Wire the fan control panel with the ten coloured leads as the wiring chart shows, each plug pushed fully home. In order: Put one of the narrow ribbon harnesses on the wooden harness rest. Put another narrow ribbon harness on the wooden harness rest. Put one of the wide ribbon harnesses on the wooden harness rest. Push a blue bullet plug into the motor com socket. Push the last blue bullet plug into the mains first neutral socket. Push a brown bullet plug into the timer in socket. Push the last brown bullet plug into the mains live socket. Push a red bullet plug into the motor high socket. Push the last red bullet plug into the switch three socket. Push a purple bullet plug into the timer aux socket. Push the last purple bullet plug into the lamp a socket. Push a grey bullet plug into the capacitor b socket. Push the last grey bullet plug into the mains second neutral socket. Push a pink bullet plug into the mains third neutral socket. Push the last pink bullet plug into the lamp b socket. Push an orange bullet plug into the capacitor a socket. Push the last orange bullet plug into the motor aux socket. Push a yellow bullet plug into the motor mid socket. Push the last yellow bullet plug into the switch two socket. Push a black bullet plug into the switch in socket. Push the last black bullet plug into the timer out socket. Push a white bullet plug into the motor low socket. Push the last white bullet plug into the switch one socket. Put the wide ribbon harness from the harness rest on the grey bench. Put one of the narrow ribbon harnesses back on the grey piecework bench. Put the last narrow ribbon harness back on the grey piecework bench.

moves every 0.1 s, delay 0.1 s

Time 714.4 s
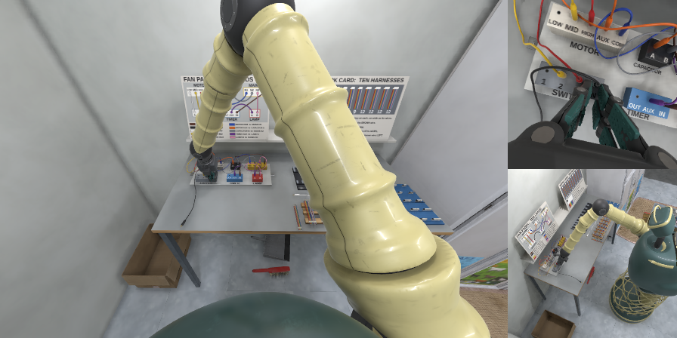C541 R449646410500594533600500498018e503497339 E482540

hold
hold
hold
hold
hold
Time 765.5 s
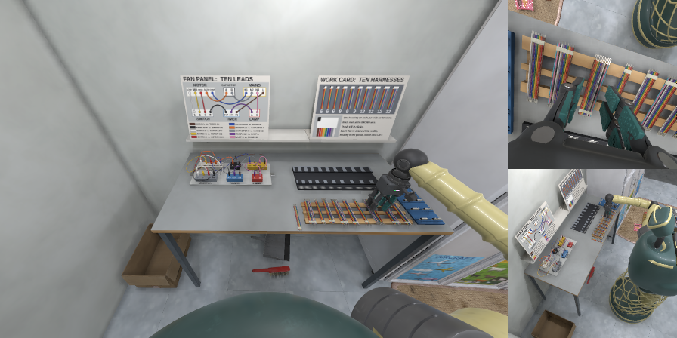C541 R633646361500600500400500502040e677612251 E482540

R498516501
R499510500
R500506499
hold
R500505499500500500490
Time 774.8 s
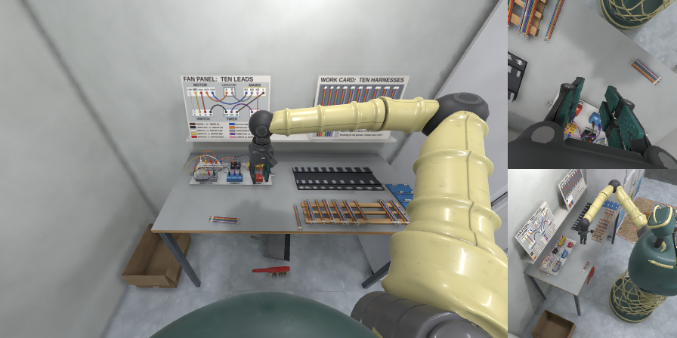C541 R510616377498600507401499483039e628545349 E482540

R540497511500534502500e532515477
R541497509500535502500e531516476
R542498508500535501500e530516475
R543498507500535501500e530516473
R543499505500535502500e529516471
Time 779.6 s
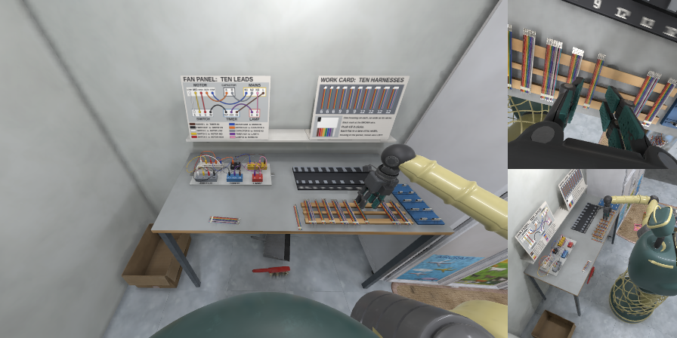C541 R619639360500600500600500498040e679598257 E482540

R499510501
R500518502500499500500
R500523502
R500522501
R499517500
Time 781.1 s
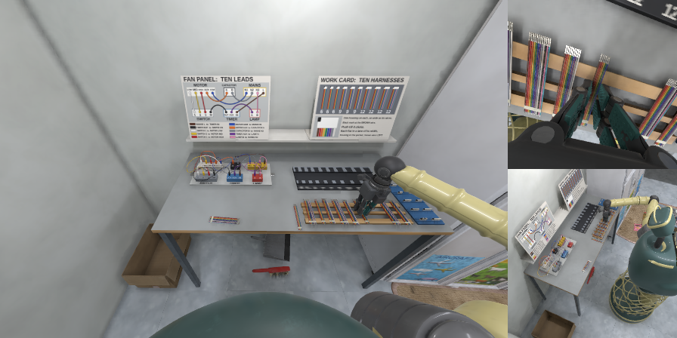C541 R619652361500600500600500499014e680598257 E482540

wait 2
R500498500
R500492500
R499479500
R496469499499499500500
R488469501499495500500
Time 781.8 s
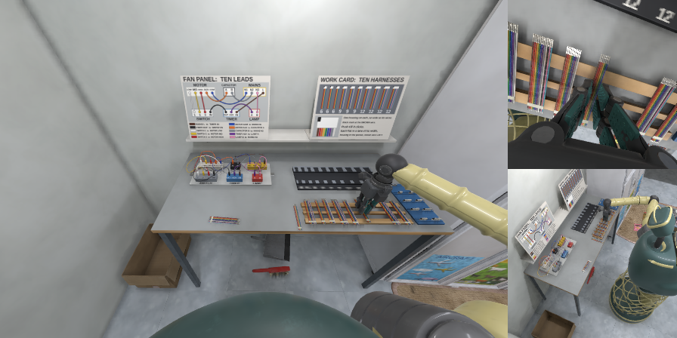C541 R619648361500600500600500499014e679598257 E482540

R477477503500491499500
R463488504500485499500
R450496504500479500500
R443500504500476500500
R441501505500475501500
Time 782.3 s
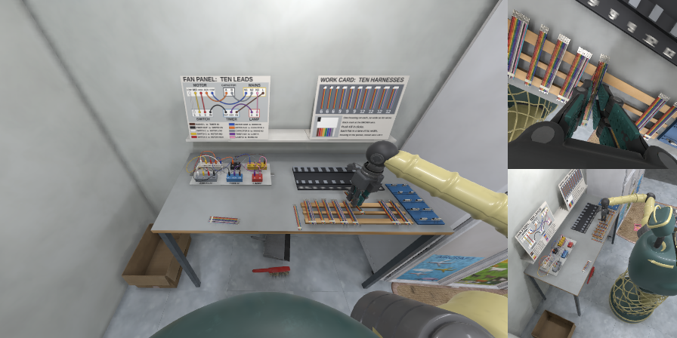C541 R604638363501600500598499522013e679592270 E482540

R441501505499475501500
R442501505500475501500
R441501506500475501500
R440501506500475501500
R440500505500475501500
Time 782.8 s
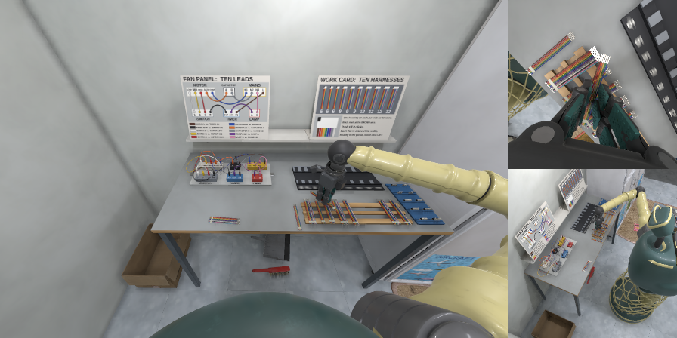C541 R569639366501600500574499568013e668573306 E482540

R441501503500474501500
R442501503500474501500
R442501505500475501500e460479551
R441501505500475501500
R441501504500475501500
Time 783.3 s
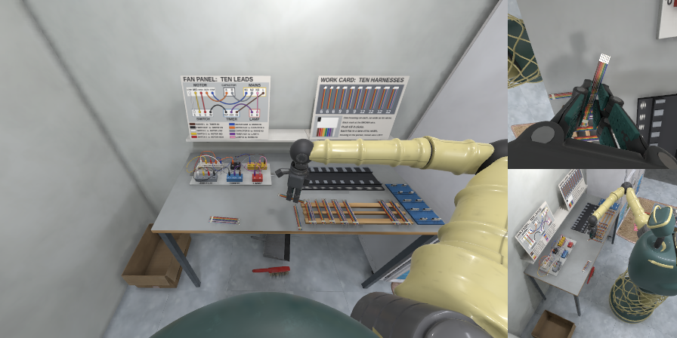C541 R538639369501600500534500594014e647559336 E482540

R441501504500475501500e450485544
R441501504500475501500e448489541
R441501505500474501500e446490538
R441501505500474501500e447492534
R441501505500475501500e445495531
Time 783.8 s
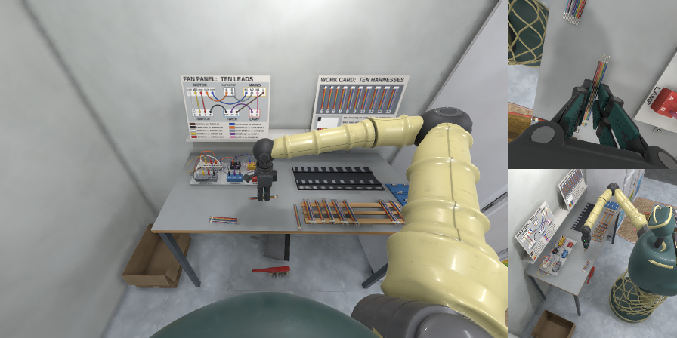C541 R506640372502600499486501599014e617552358 E482540

R441502505501475501500e443497528
R440502505501475502500e444498524
R440502505500475501500e445499521
R441500506500475501500e444501518
R442500507500475501500e446502515
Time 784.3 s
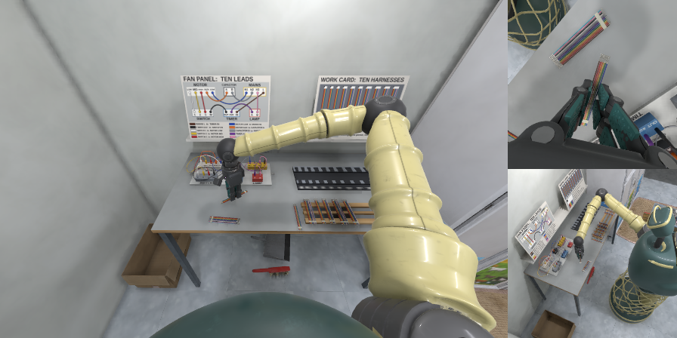C541 R477641375501600500446501584014e592551370 E482540

R447502506501477501500e451505512
R455505505501481501500e458508509
R469512503501487501500
R482519502500492501500
R493524502
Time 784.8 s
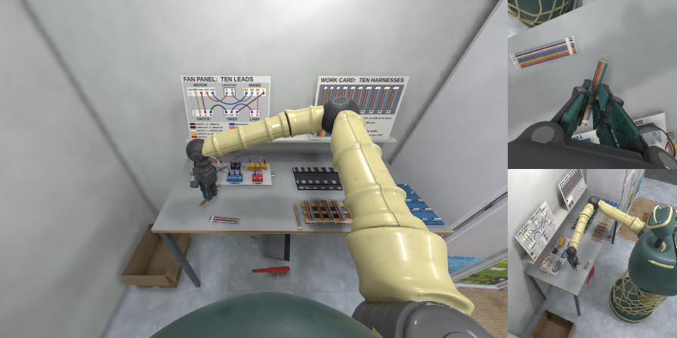C541 R452644377501600500419501558014e567554376 E482540

R500524502e498516503
R501516502
R500509501
hold
hold
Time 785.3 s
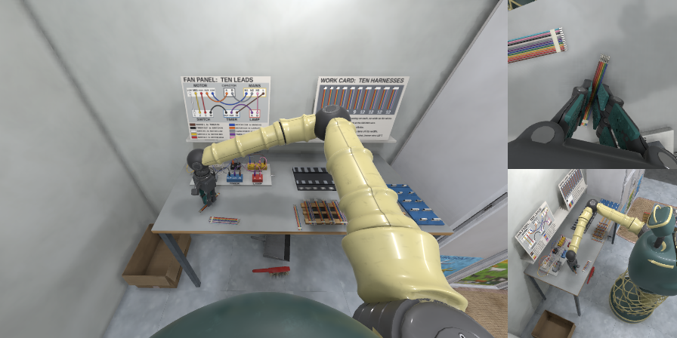C541 R450655378500600500417501556014e564560377 E482540

hold
hold
R500500500500500500514
R500500500500500500510
hold
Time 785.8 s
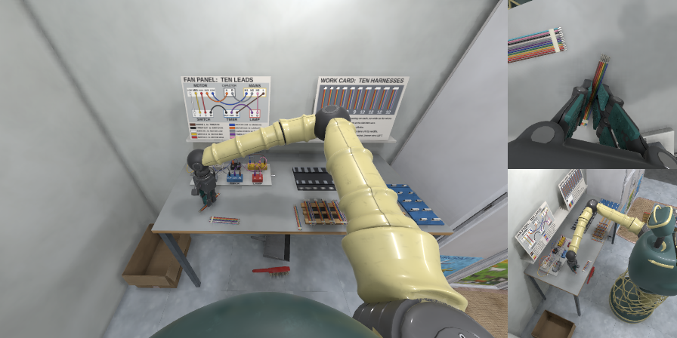C541 R450655378500600500417500556019e564560377 E482540

hold
R500496500
R500489500
R501479499
R501469498500501500500e506486497
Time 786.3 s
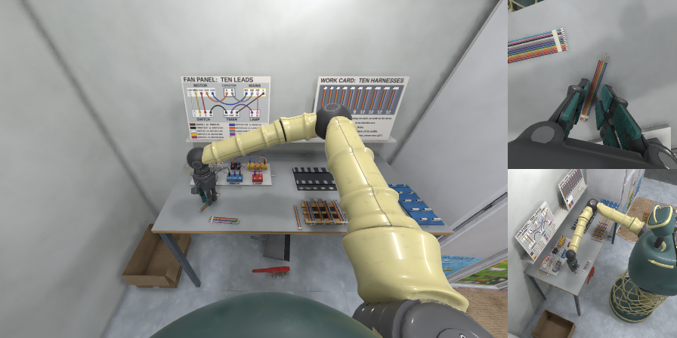C541 R450652378500600500417500556024e565559377 E482540

R506471497500505500500
R515484497500511500500
R524494496500518500500
R533497493500525500500e532494493
R540496492500530500500e539496491
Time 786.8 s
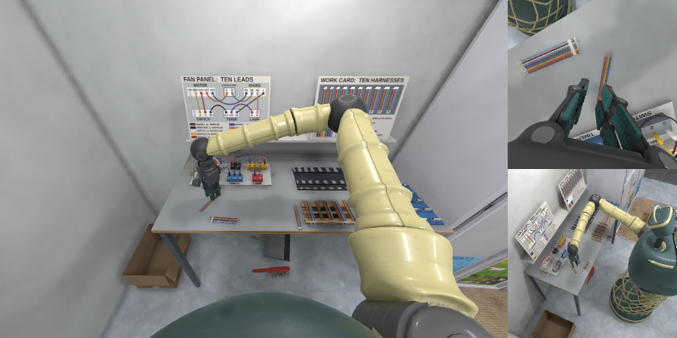C541 R460641376500600501435499576024e576551374 E482540

R543496491499531499500e542497490
R543495491499531499500e541494488
R543497490500532499500e542495486
R543498491500532500500e542497484
R544498493500531500500e543499482
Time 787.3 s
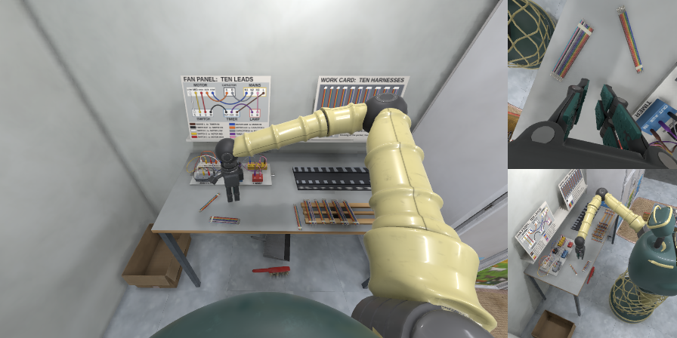C541 R481639371500600501483499599024e595549368 E482540

R544497493499531499500e543500481
R543495492499532499500e542501479
R543495492499532499516e541502477
R542496491500531499500e543502475
R542496491500531499500e540505474
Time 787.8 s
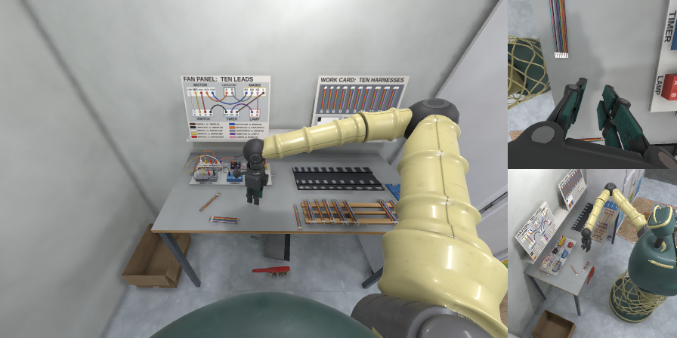C541 R505637367500600500542500591039e619549357 E482540

R542496491499532499500e540508472
R542496491499532500500e541509468
R542497490500532500500e540512466
R543497490500531499500e540515464
R543498491500531499500
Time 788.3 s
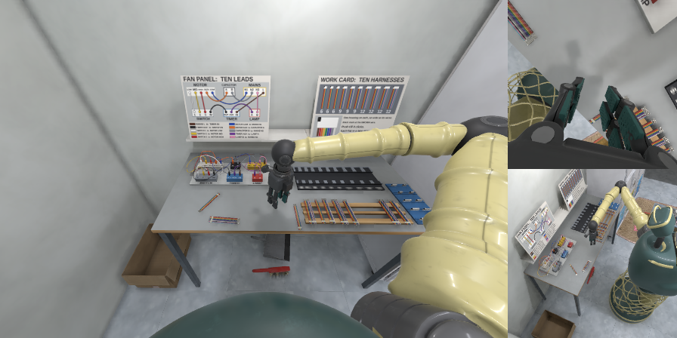C541 R528635361499600500586501550040e642554339 E482540

R541502493500530499500
R537507492499527499500
R529512494499521499500
R519514496500514499500
R509512499500507499500
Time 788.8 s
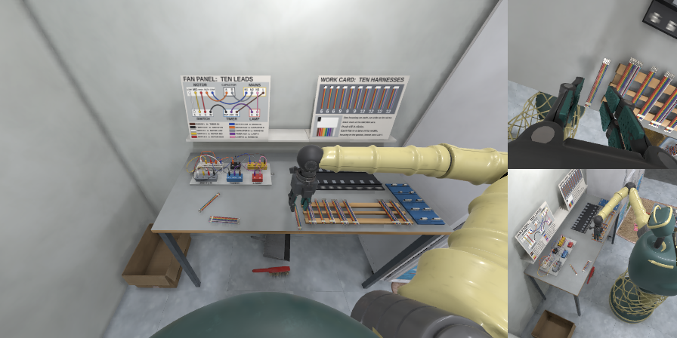C541 R547639357499600500600501504040e660564319 E482540

R503508500
R500504501
hold
hold
hold
hold
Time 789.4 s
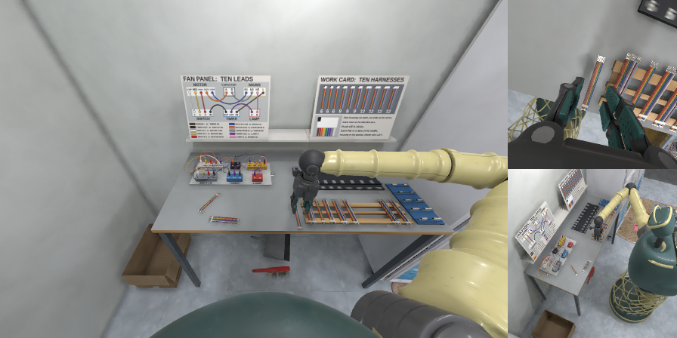C541 R549642357500600500600500501040e661566318 E482540

R500502500500501500484
R500506500
R500514499
R500521499500501500500
R500522500
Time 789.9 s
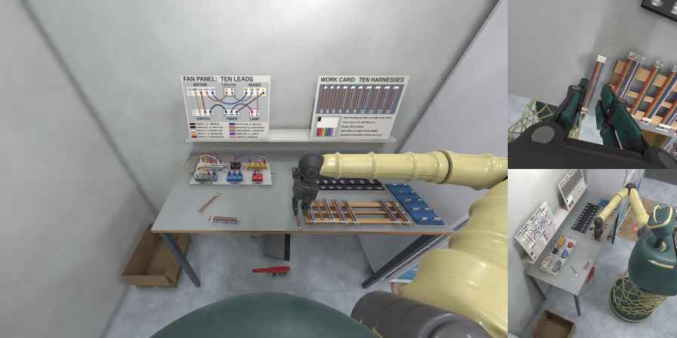C541 R549646357500600499600500500024e661566318 E482540

R500520500
R500515500
R499511500
R499506500
R499504500
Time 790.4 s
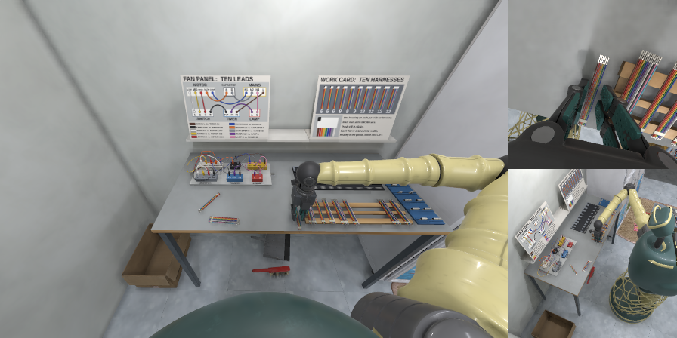C541 R549655357500600500600500499024e660568320 E482540

hold
R499504500500501500490
R499504500500501500490
R500504500500500500491
R500504500500500500493
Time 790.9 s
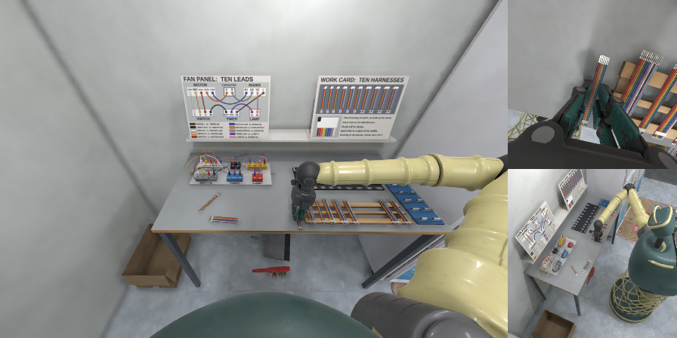C541 R549655357500600500600500498014e660567321 E482540

hold
hold
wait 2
R500499500
R501493500e502504497
R501480500
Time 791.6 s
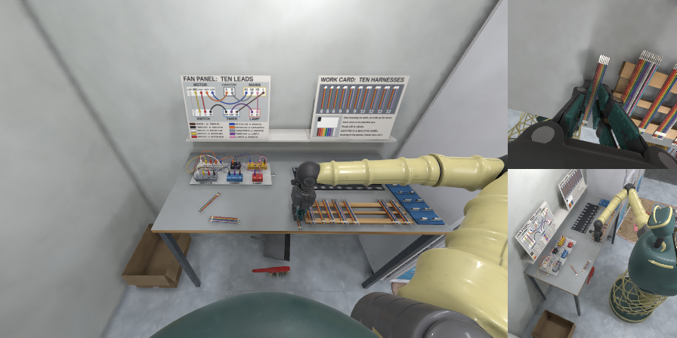C541 R549654357500600500600500498013e660567320 E482540

R500469499500498500500
R495469501500493500500
R491477503500487500500
R486488506500480500500
R481497507500473500500
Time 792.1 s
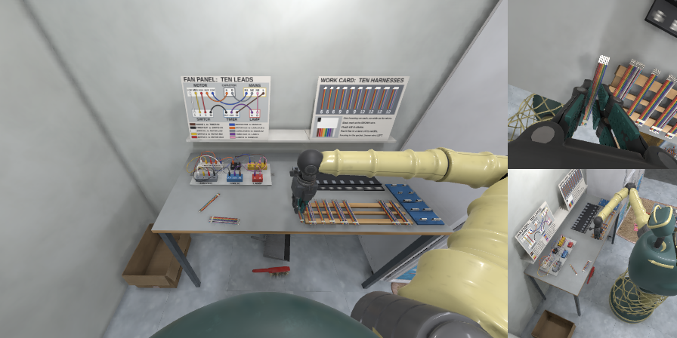C541 R546641359500600500598500517013e659565321 E482540

R479501507500470500500
R479500507500469500500
R478499507500468500500e483493521
R478500507500468500500e481494521
R478501508500469500500
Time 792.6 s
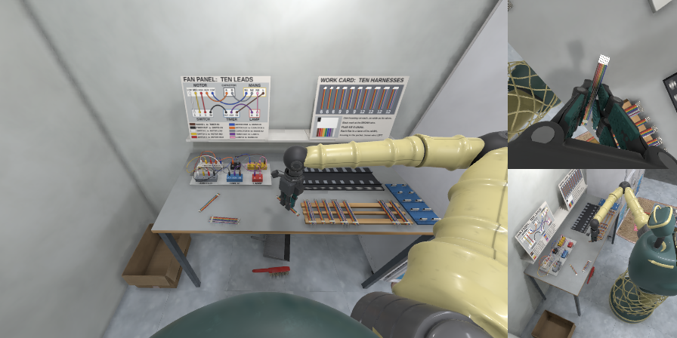C541 R536641362500600499576500566013e651560331 E482540

R478500508501469501500
R478499507501468501500
R478499506500468500500e481494518
R478500506500469500500e479496518
R478501508500469500500e480496517
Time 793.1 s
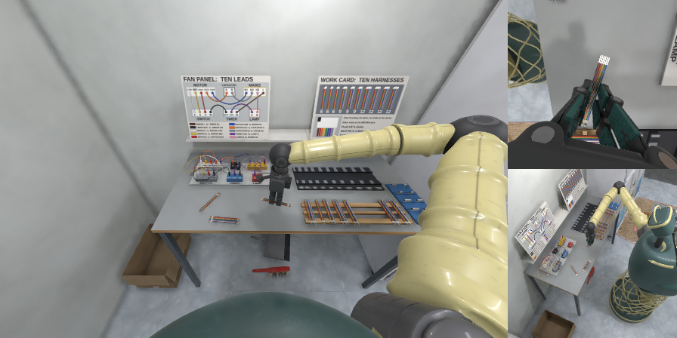C541 R523641367500600500519500598013e637554344 E482540

R478500508500468501500e479497516
R478500507501468501500e479497515
R479500508501468500500e481495514
R479500507500468500500e479496514
R478500507500469500500e479497514
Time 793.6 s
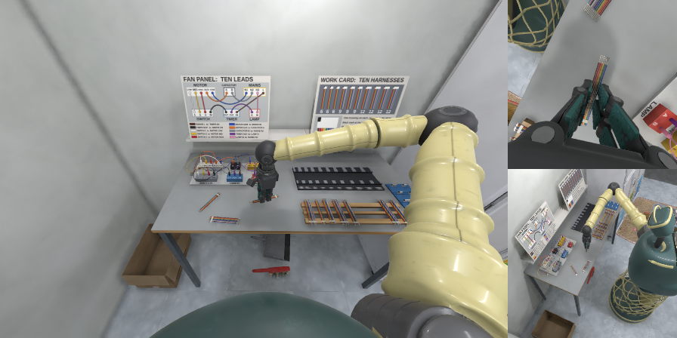C541 R512642371500600500465500594013e628552351 E482540

R478500507500469500500e481498513
R478500508500468501500e480499512
R479500508501469501500e480499511
R480502507501471500500e481500511
R483504505500475500500e483502510
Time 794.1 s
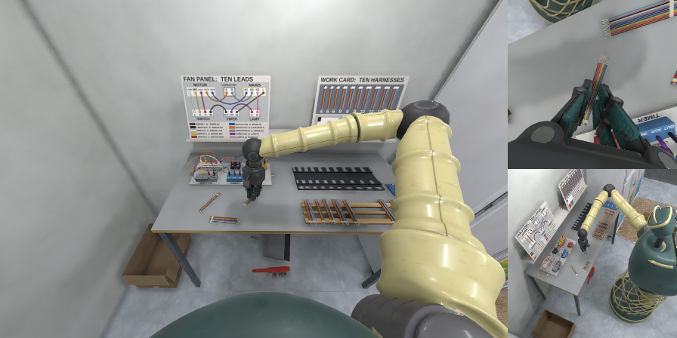C541 R501642376500600500418500558013e616551359 E482540

R488511503500482500500e488505508
R493518502501489501500e491508506
R498523500e495511504
R500523500500499500500e496512504
R500517500e497508503
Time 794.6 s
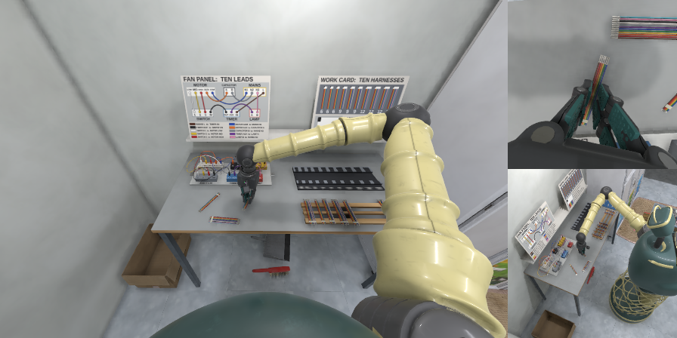C541 R496650377500600500407500536013e610554363 E482540

R499509500
hold
hold
hold
hold
R500500500500500500514
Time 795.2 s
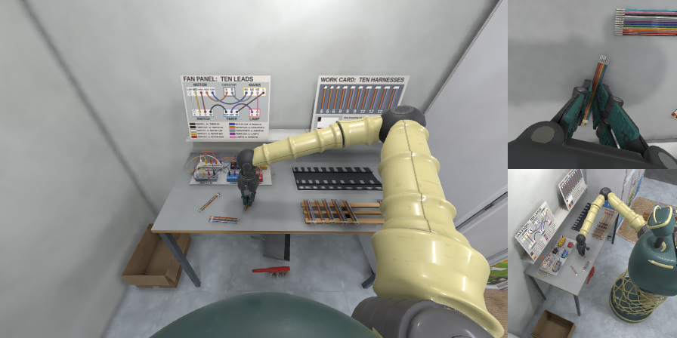C541 R496654377500600500407500536013e609556364 E482540

R500500500500500500510
hold
hold
R500496499
R500489499
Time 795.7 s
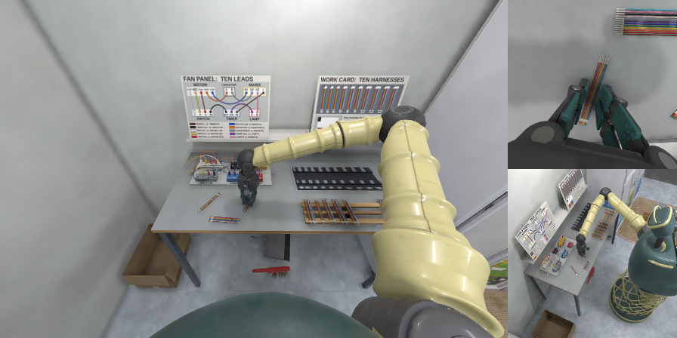C541 R496654377500600500407500536023e609556364 E482540

R499475500
R499457500e506482493
R498446501e507480492
R498443503e506478492
R499442506500500500540e504476491
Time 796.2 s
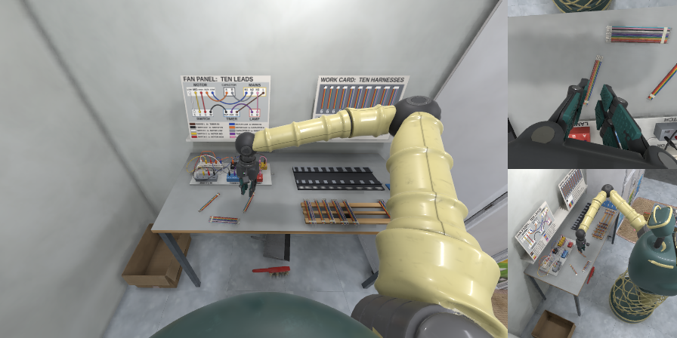C541 R496634378500600501407499536023e611549361 E482540

R499440508500500500540e503474490
R500438509499500500540e501477491
R501437508499500499540e501477491
R502439507500500499540e500477491
R501440506500500500535e499477491
